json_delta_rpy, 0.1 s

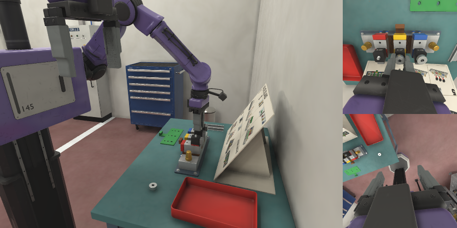R 478 -105 424, 0 0 -100, 0 -100 0, 94. L 507 360 127, 0 0 -100, 0 100 0, 25. Base. Camera 773 -366 468, -44 82 -35, 88 47 -2

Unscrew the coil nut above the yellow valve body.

{"left": {"position": {"x": 0.0, "y": -0.1, "z": -0.9}, "rotation": {"roll": -0.3, "pitch": 0.1, "yaw": 0.1}, "grip": 0.41}}
